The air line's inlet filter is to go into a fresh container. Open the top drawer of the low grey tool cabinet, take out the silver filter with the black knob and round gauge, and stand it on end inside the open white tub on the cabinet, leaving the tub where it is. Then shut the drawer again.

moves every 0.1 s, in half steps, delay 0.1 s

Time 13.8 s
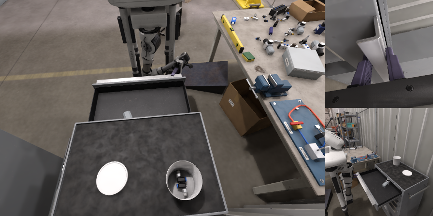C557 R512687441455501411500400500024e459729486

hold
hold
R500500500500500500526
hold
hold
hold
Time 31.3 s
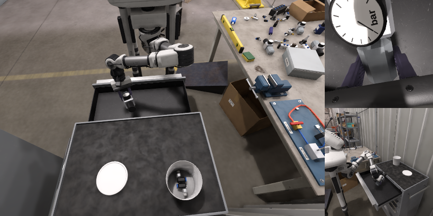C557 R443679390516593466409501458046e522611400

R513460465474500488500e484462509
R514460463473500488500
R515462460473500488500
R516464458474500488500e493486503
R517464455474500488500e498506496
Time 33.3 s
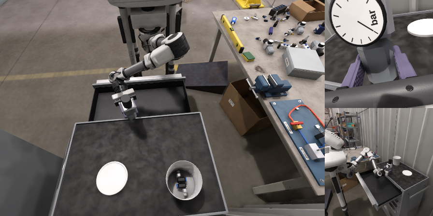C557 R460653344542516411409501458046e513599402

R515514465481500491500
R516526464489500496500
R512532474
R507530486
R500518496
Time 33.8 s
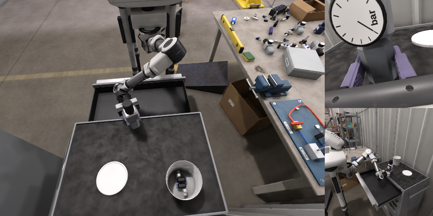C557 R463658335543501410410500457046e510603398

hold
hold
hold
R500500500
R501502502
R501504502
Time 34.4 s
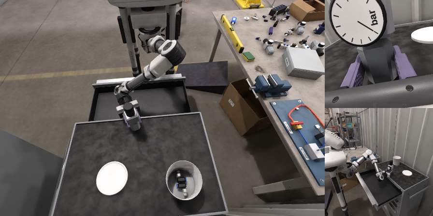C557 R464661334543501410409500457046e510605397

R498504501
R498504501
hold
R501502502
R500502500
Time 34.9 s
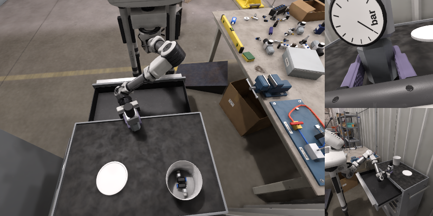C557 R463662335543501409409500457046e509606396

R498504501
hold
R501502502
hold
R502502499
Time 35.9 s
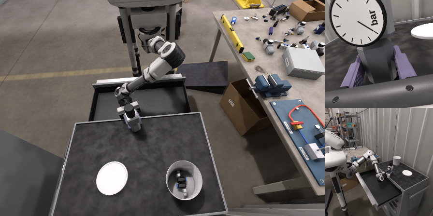C557 R464664335543501410409500457046e509607395

R501502502
R501502502
R500502500e504508498
R499502498
hold
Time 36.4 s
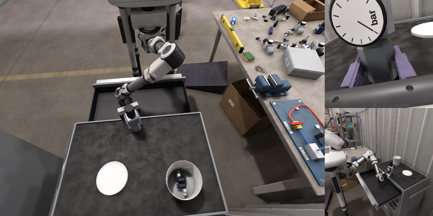C557 R464665335543501409409500457046e509608395

hold
hold
R501500502
hold
hold
R498502501
hold
R500498500
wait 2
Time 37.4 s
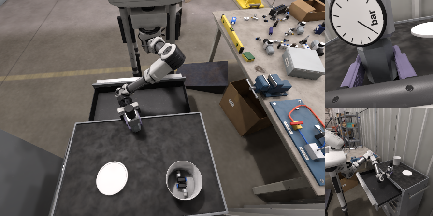C557 R464665335543501410410500457046e509609395

hold
hold
hold
R498500501
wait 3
R501500502
hold
hold
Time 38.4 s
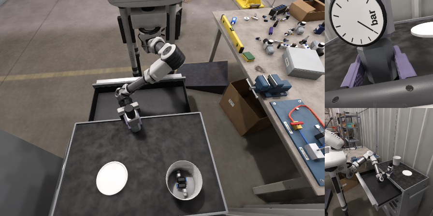C557 R463665335542501409409500458046e509609395

hold
R500502500500500500515
R500502500500500500505
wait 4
R500500500500500500529
hold
hold
hold
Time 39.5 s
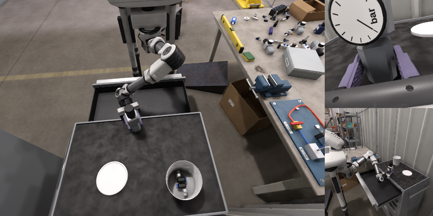C557 R463666335542501409409500458051e509609395

hold
hold
hold
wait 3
R499490503
R497478503503500501500
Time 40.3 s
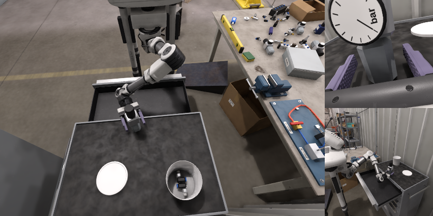C557 R463666335542501409409500458080e509609395

R498464505505500502500
R498456505511500504500
R499452503511500506500
R498452501514500507500
R500454500517500508500e535482528
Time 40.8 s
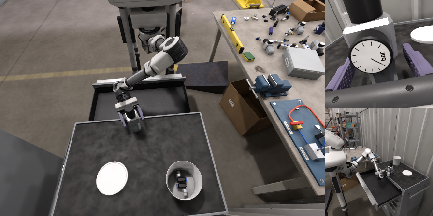C557 R463656336542507410409501458080e512601400

R500454500519500509500e544502524
R501456497520500510500e549516519
R500458496520500510500e544522515
R501462493522500510500e539530508
R505468491523500511500e533532505
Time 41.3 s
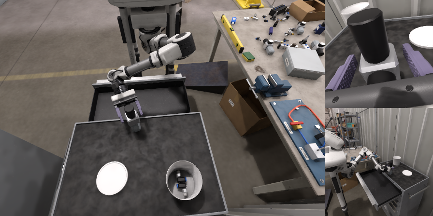C557 R463645336541527413409501458080e523601406

R507474490523500511500e524522504
R507480490522500510500
R503486492519500507500
R504492494514500507500
hold
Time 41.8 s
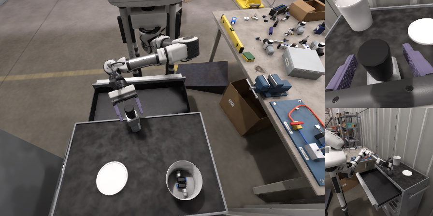C557 R464638333538547420409501458080e528605407

hold
hold
R497498499500500500475
R495498498500500500466
hold
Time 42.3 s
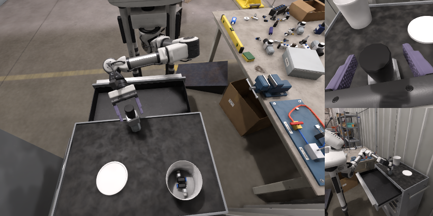C557 R464637333537550422409501458080e529605407

hold
hold
hold
hold
R500498500500500500460
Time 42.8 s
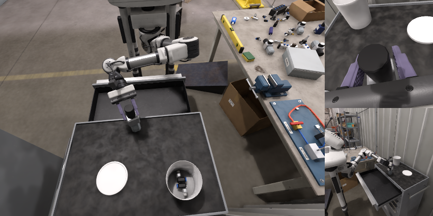C557 R464637333537550422409501458046e528605407

R500498500500500500460
R500500500500500500490
R500500500500500500490
R500500500500500500490
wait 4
R500484500
R502466499
R505444496500502500500
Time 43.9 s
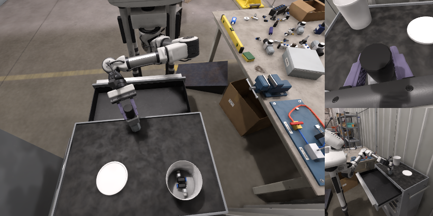C557 R464636333537551422409501458040e528605407

R509430491e506486513
R516428482498502501500e508508503
R521434475498502501500e511516499
R530442469e509504505
R532444465499502498500e509494509
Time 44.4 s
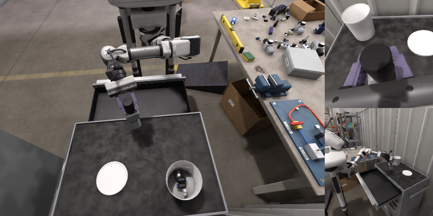C557 R468619328535551421408501460039e529604409

R534450460499504498500
R537456456
R541460455498502501500e506520493
R540464453e503528488
R541468450500502500500e500518491
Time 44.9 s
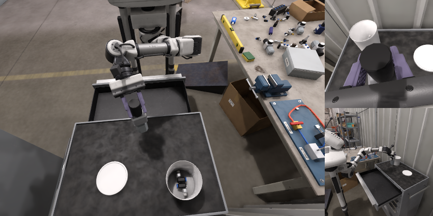C557 R478607317534550420408501462039e531604410

R542468448
R543470449500502500500
R545476449
R545480449498502501500
R545480449498504501500
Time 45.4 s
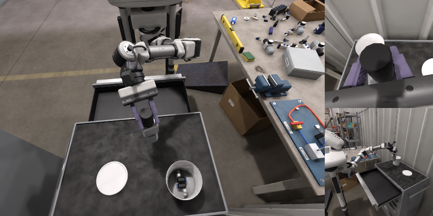C557 R489601303533551420407501463039e530606408

R543482449
R542484448
R543488445499502498500
R545490444
R545492444500502500500e475508479
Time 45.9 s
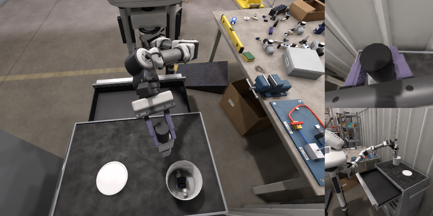C557 R501597289531550419406501465039e527607406

R543494445500502500500e472510478
R540498444500504500500
R540504444
R543508445498502501500
R541512446498504501500
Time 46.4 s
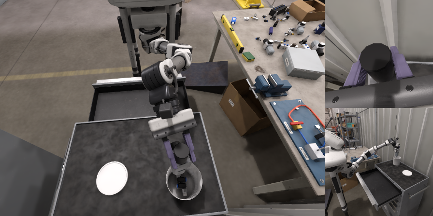C557 R513598274529551419406501467039e519609400

R532516459
R519518474499502498500
R506510489499502498500
hold
hold
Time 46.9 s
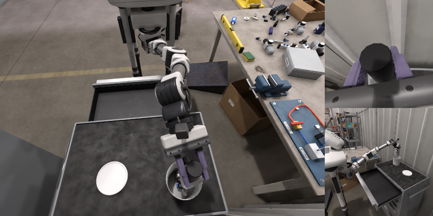C557 R519602265527550418405501469039e512611395

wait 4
R499496503
hold
hold
hold
R500510500
R500522500
R500536500
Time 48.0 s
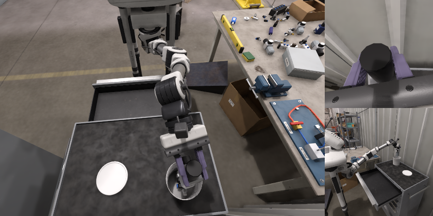C557 R518602266527550418405501469039e513611395

R500544500
R500552500
R500554500
R500554500
R500552500
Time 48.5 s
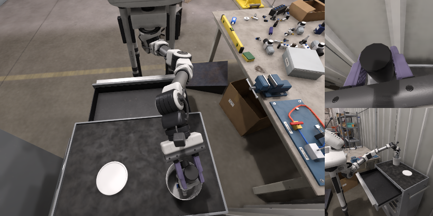C557 R518614265527550418405501469039e520618397

R498544501e515530500
R498534501
R500518500
hold
hold
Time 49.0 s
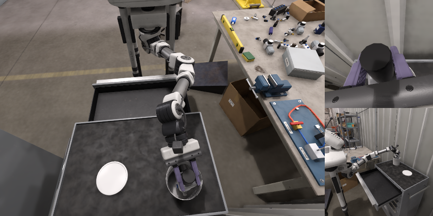C557 R518625265527550418405501469039e523624397

hold
R499500503
R499504503
R501508502
R500510500
R498510501
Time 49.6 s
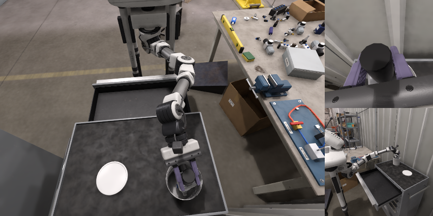C557 R518626265527550418405501469039e524624397

R498510501
R500510500
R500498500
hold
hold
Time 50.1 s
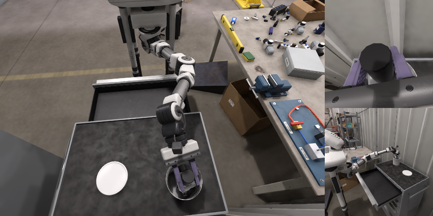C557 R518627265527550418405501469039e524625397

hold
hold
hold
hold
R501500502
R501502502
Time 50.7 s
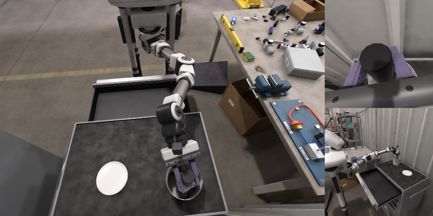C557 R518627265527550418405501469039e524625397

R500504500
R500504500
R500498500
hold
hold
hold
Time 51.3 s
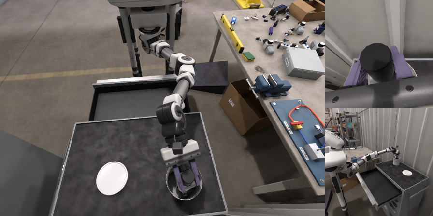C557 R518627265527550418405501469039e524625397

hold
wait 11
R498502501
hold
hold
hold
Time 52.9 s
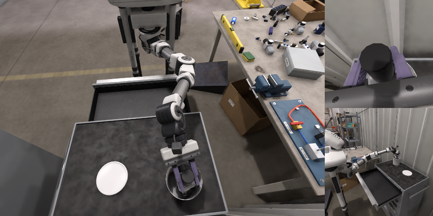C557 R518627265527550418405501469039e524625397

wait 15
R502502499501500502500
R504502498503500503500
R504502498
hold
R500502500500500500500
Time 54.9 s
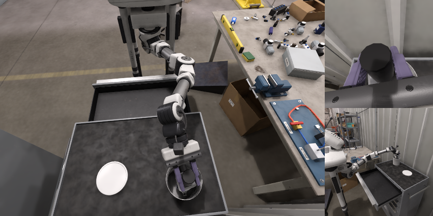C557 R518628265526551418405500469039e524625397

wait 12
R500500500
hold
R502500499500500500514
R502500499500500500506
hold
hold
hold
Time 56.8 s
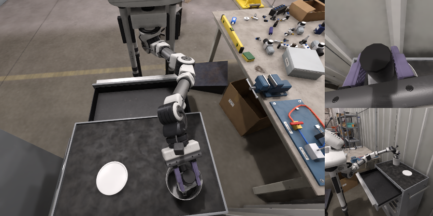C557 R519628265526551418405500469045e524625397

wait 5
R498500501500500500529
hold
hold
hold
hold
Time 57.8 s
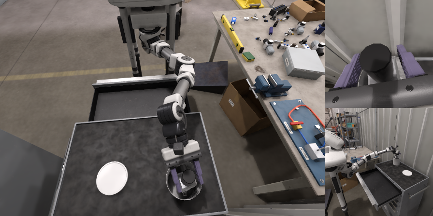C557 R519628265526551418405500469068e524625397

hold
R498498505
R495490513
R492482526
R488476541503500501500
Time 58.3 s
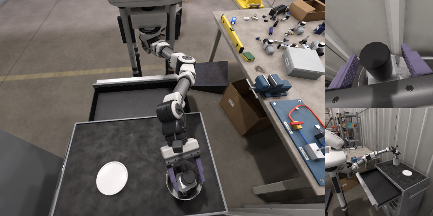C557 R518626267526551418405500469074e525625398

R486474546508500503500
R487476548518500505500
R486480546526500508500
R488484545528500509500
R485484544528500509500
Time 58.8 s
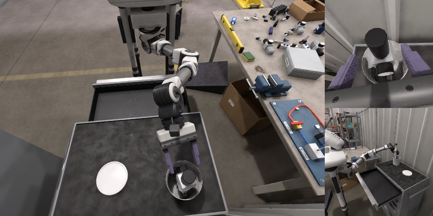C557 R514620279524562426405500469074e529619402

R485482544528500509500
R483482545528500509500
R485482544528500509500
R485482544528500507500
R483482545528502507500
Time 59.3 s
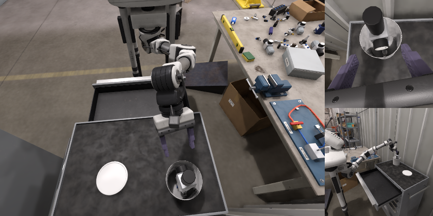C557 R510616291518581444405500470074e523611401

R485482544528500509500
R485480544528500509500
R485482540523500507500
R486486533518500505500
R492492521512500503500
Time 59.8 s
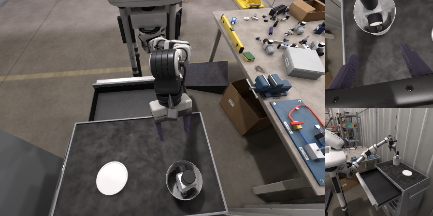C557 R506611302512592463404500470074e515604400

hold
R498500501503500501500
hold
hold
hold
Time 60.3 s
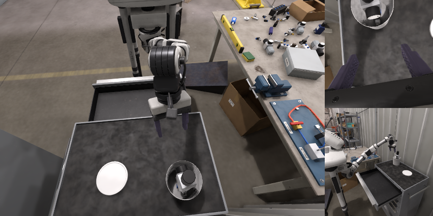C557 R506610304510594468404500470074e512602399

hold
hold
R502502499
R504504498
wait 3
R501500497500494504530
R503500497497486508500
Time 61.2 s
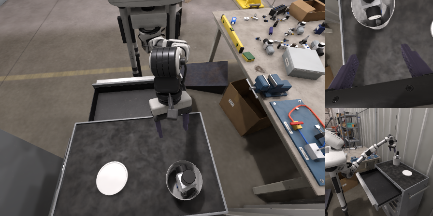C557 R506611303510594468405500470074e512602399

R503500492497478512500
R505500491497474517500
R503500488496472520500
R505502487494470520500
R505502487494470520500
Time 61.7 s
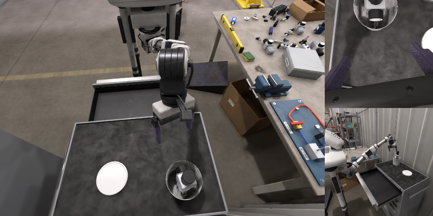C557 R507611301504594466414486450104e511602398

R505502487496470520500
R505500487496470520500
R503500488496472520500
R506500489496472520500
R505498487496470520500
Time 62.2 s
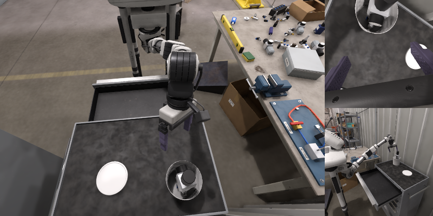C557 R508611298497593463435470431104e510603398

R505498487496470520500
R507500486496470520500
R507500486496470520500
R507500486496470520500
R505500487496472520500
